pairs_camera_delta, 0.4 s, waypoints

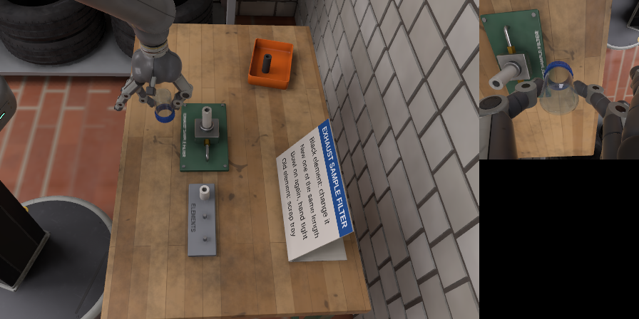R -197 -149 1041, -6 54 84, -99 -10 0, 38, tips 0 -32 175, 30 106 171, 0 29 177, -30 105 172. Camera 1824, 7 -54 -84

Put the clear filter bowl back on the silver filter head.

position x=+85 y=-26 z=-25 rotation rx=+0.1 ry=-2.4 rz=-2.7 grip=-15 thumb thumb_x=+0 thumb_y=+28 thumb_z=-10 index index_x=+0 index_y=-10 index_z=+5 middle middle_x=+0 middle_y=-42 middle_z=-19 ring ring_x=+0 ring_y=+4 ring_z=-3
